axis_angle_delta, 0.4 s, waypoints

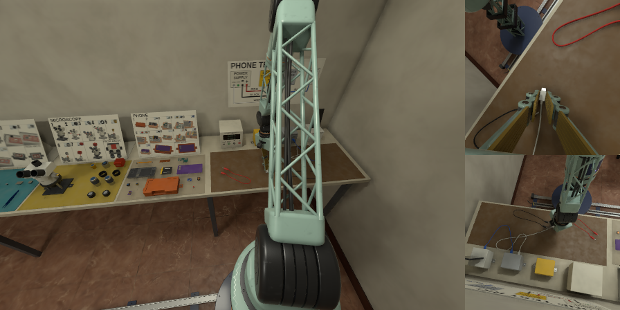R 407 -499 27, -24 2 -97, 97 -9 -25, 19. Base. Camera 40 154 830, 53 -49 -69, -68 -73 0

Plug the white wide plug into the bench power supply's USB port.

position: -0.1 0.0 0.0; rotation: -0.09 -1.00 -0.02 3.4
base: 0.0 0.0 0.0
